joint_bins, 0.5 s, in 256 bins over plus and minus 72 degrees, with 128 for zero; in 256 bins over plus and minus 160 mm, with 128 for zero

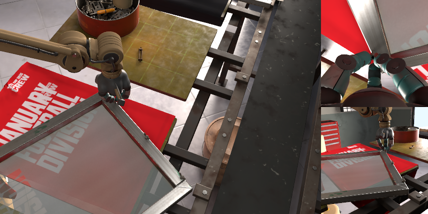R joints 13 61 117 0 90 -159, 731 -159 63, 0 0 -100, -83 55 0, 10, tips 0 -19 120, 9 5 118, -15 9 123. Torso joints 228. Camera 543 -850 1001, 27 52 -81, 92 -39 6

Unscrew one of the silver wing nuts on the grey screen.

128 128 128 128 128 115 0 128 127 127 127 127 129 128 128 128 128
